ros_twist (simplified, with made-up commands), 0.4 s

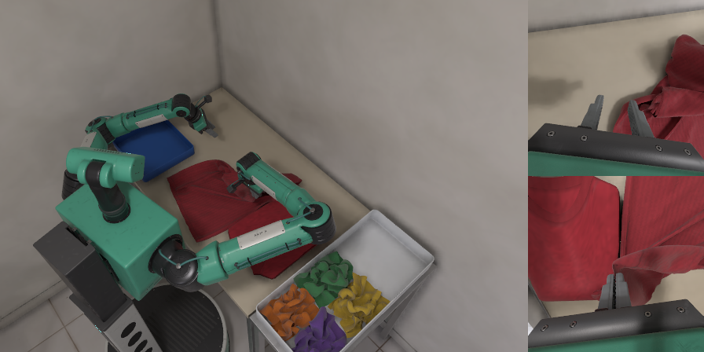R 522 -139 168, 13 -1 -99, 7 100 0, 2. L 658 205 190, 44 -30 -85, -56 -83 1, 40. Base. Camera -226 -774 1543, 48 38 -79, 62 -78 0

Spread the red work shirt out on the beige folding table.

right_twist: {linear: {x: 0.001, y: -0.136, z: 0.010}, angular: {x: 0.00, y: -0.01, z: 0.32}}
right_gripper: {position: 0.002}
left_twist: {linear: {x: 0.035, y: -0.169, z: -0.015}, angular: {x: 0.04, y: 0.09, z: 0.36}}
left_gripper: {position: 0.043}
cmd_vel: {linear: {x: 0.000, y: 0.000}, angular: {z: 0.000}}
